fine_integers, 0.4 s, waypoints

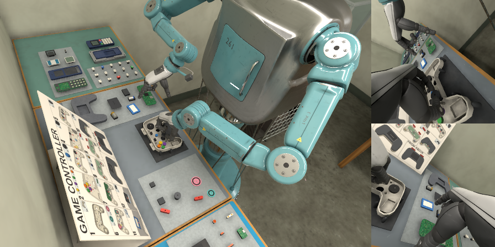R 329 -161 68, 0 1 -100, 95 -31 0, 72, tips 15 -12 123, 15 105 124, 6 44 74. L 376 11 34, 22 6 -97, -11 99 3, 7, tips 17 -30 107, 18 -62 108, 6 -43 70. Base. Camera 687 462 756, -44 -49 -76, -84 52 15
32933,-16104,6838,-25407,-18400,-96,7198,1516,-1229,12299,1510,10546,12366,607,4392,7448,37647,1127,3445,-1609,29104,680,734,1722,-3028,10682,1836,-6178,10848,624,-4345,6969,0,0,0

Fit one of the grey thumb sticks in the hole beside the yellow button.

32942,-16111,6858,-25407,-18400,-96,7199,1501,-1190,12311,1500,10570,12415,609,4391,7436,37725,1150,2959,-1717,30141,672,468,1710,-3151,10588,1797,-5958,10776,618,-4345,7037,-21,19,0
